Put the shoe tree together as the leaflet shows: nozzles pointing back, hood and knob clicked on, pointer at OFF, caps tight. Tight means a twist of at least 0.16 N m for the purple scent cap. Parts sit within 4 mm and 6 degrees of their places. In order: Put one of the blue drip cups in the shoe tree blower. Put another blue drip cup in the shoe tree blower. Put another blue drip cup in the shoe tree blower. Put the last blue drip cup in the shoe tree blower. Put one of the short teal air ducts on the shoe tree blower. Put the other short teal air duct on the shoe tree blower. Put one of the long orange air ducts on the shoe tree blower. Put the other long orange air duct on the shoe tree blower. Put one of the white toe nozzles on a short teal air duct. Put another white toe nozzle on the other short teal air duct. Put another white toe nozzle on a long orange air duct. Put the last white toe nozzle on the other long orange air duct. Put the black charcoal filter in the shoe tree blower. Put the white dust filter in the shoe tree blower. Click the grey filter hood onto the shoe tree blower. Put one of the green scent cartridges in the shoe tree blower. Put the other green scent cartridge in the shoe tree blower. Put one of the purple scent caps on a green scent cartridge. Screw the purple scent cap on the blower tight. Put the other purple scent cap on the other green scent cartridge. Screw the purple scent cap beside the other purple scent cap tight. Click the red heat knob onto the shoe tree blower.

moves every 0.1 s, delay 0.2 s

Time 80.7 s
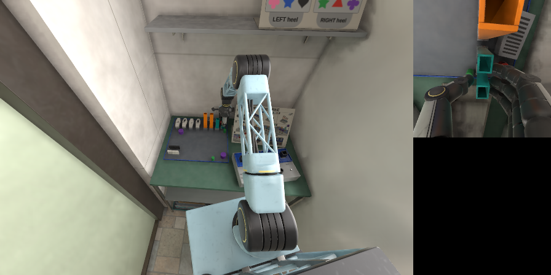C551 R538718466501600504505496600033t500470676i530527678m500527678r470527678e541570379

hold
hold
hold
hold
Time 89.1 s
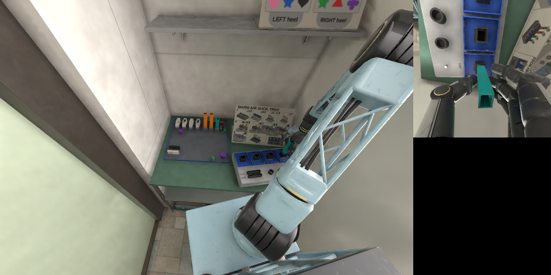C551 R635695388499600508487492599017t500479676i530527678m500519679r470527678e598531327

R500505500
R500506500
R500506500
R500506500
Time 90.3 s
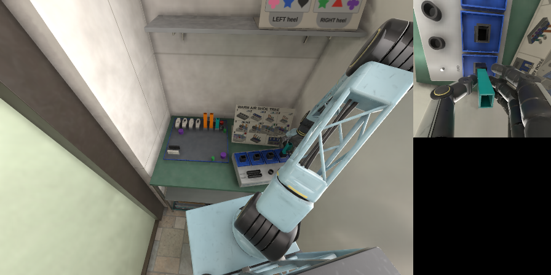C551 R635702388499600508487492599017t500479676i530527678m500519679r470527678e601535330

R500505500
hold
R500501500
hold
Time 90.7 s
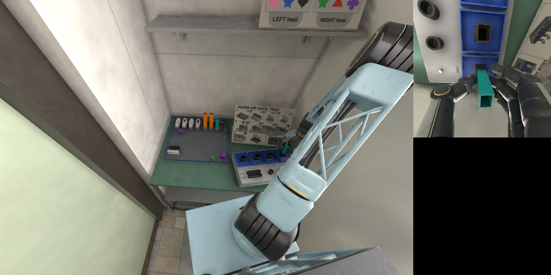C551 R635704388499600508487492599017t500479676i530527678m500519679r470527678e602537331

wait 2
R500499500
R500497500
R500494500
R500493500
R500493500
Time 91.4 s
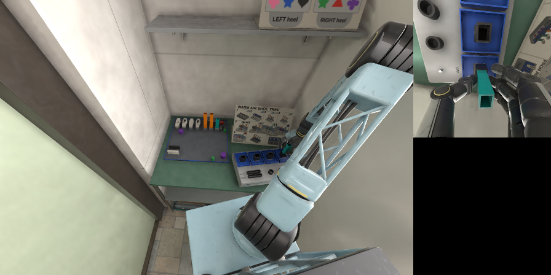C551 R635704387499600508487492599017t500479676i530527678m500519679r470527678e602536331

R500494500
R500494500
R500494500
R501494500
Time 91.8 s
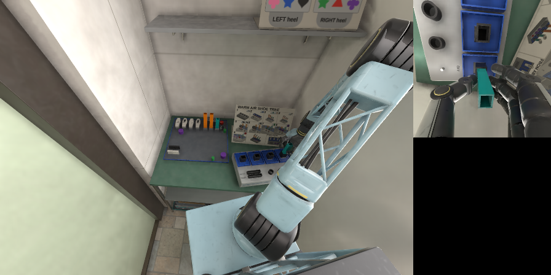C551 R635701387499600508487492599017t500479676i530527678m500519679r470527678e601535329

R501494500
R500494500
R500494500
R500494500
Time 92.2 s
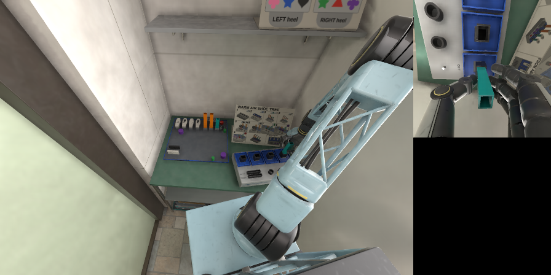C551 R635699387499600508487492599017t500479676i530527678m500519679r470527678e600533328

R501494500
R500494499
R500494499
R500494500
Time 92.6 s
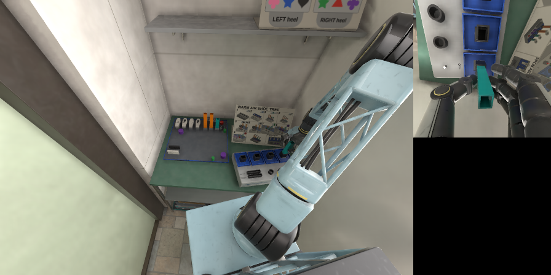C551 R635696387499600508487492599017t500479676i530527678m500519679r470527678e599532327

R499495500500501500500
R497497499500504500500
R496500499500504500500
R498503500
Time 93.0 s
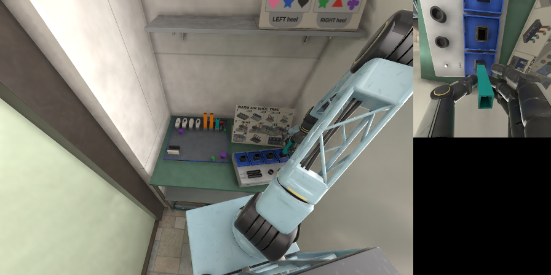C551 R635694387499600508488492599017t500479676i530527678m500519679r470527678e597531326

R500506500
R500500500
hold
Rt500499500m500495499
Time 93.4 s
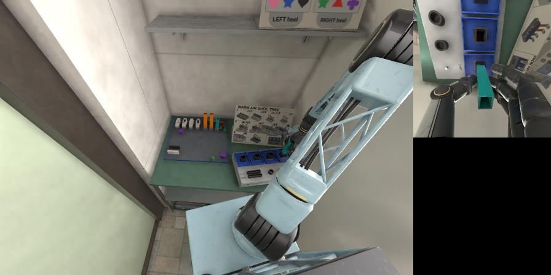C551 R634695387499600508491492599016t500480676i530527678m500520679r470527678e597531327

Rm500492498
Rt500499500m500489497
Rt500501500m500487496
R500500499t500504499m500488495
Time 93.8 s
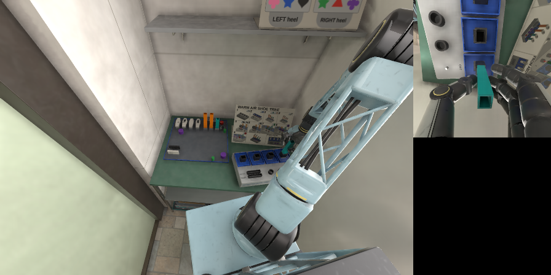C551 R634694387499600508491492599018t500477676i530527678m500519679r470527678e597531327

R501498499t500508499
R501496500
R500496500500500499500
R499497500500499498500
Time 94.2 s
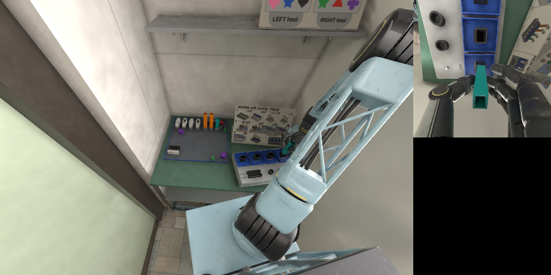C551 R634694387499600508491492599017t500476677i530527678m500516678r470527678e597530326

R499499500501498497500
R500500500501497496500
R499500499
hold
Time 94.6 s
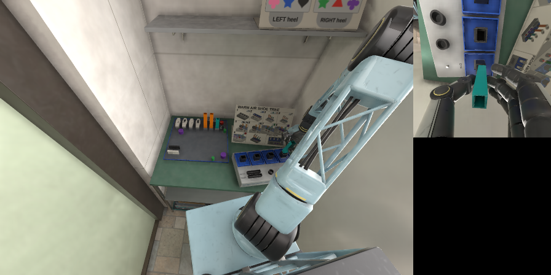C551 R634693387502600509489492599017t500477677i530527678m500517678r470527678e595529326

R500499500
hold
hold
hold
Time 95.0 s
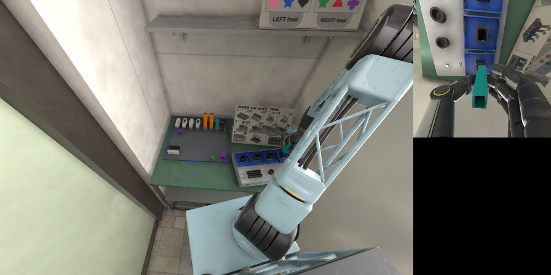C551 R634693387504600509487492599017t500477677i530527678m500517678r470527678e594529327

R500499501497500500500
R501499502494500501500
R500499504492500501500
R501499503492500501500
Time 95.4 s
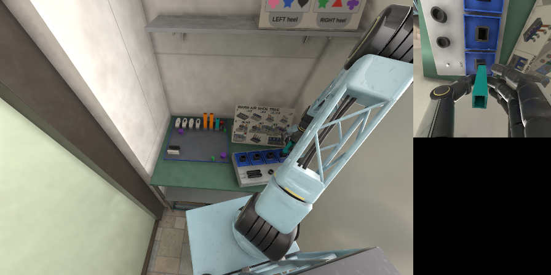C551 R634693387503600505487495599017t500477677i530527678m500517678r470527678e593530328

R500499502495500500500
hold
hold
hold
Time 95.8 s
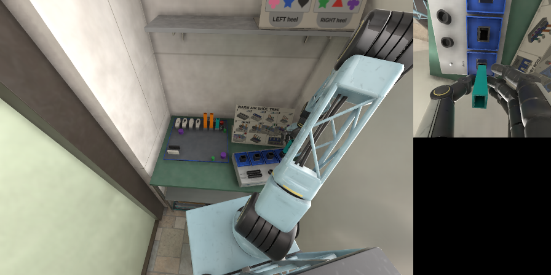C551 R634692388502600498487502599017t500477677i530527678m500517678r470527678e592531332

R500500500
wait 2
R500501500
R499502500
R499503500
R499504500
